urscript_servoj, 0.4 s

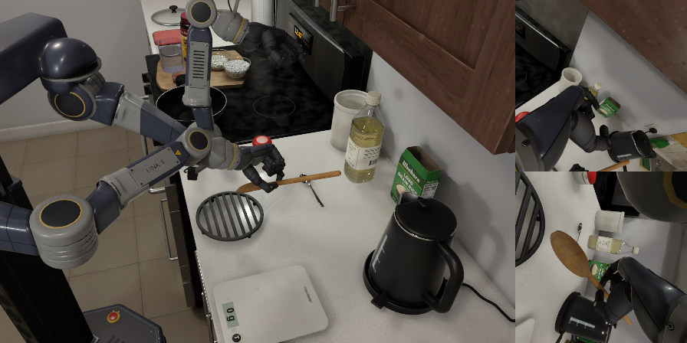R joints -30 83 -89 51 35 -41 -8, 535 342 169, 81 4 -58, -6 100 -1, 1, tips 19 34 106, 19 55 108, 6 45 63, -10 43 56, -22 42 51. L joints 28 68 15 106 -2 -112 69, 501 474 410, 88 -21 -43, -11 -97 23, 22, tips 17 -22 107, 17 -73 108, 6 -44 74, -10 -40 66, -21 -39 60. Torso joints 644. Camera 845 -332 834, -37 67 -64, 87 49 0
servoj([-0.5164, 1.4557, -1.5471, 0.8871, 0.6023, -0.7203, -0.1337]) # right
rq_move(253) # right
set_thumb([0.019, 0.034, 0.106]) # right
set_index([0.019, 0.055, 0.108]) # right
set_middle([0.006, 0.045, 0.063]) # right
set_ring([-0.010, 0.043, 0.056]) # right
set_little([-0.022, 0.042, 0.051]) # right
servoj([0.4861, 1.1853, 0.2667, 1.8470, -0.0397, -1.9558, 1.2117]) # left
rq_move(197) # left
set_thumb([0.017, -0.022, 0.107]) # left
set_index([0.017, -0.073, 0.108]) # left
set_middle([0.006, -0.044, 0.074]) # left
set_ring([-0.010, -0.040, 0.066]) # left
set_little([-0.021, -0.039, 0.060]) # left
set_torso([0.644])

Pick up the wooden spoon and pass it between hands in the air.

servoj([-0.5480, 1.5008, -1.6352, 0.8352, 0.3705, -0.6580, -0.0868]) # right
rq_move(255) # right
set_thumb([0.019, 0.038, 0.104]) # right
set_index([0.020, 0.050, 0.105]) # right
set_little([-0.021, 0.042, 0.051]) # right
servoj([0.4351, 1.2043, 0.2237, 1.8387, -0.0860, -1.9573, 1.2613]) # left
set_thumb([0.017, -0.021, 0.106]) # left
set_ring([-0.010, -0.041, 0.065]) # left
